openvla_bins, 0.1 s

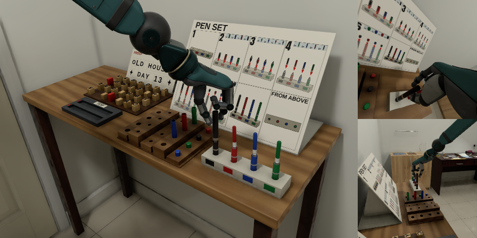R 82 -5 674, 12 86 49, 98 -18 7, 6, tips 9 31 124, 23 60 126, 7 45 69. Camera 1257, -7 -87 -48

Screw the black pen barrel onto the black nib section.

128 128 128 128 128 128 0 130 130 128 127 126 128 128 128 128
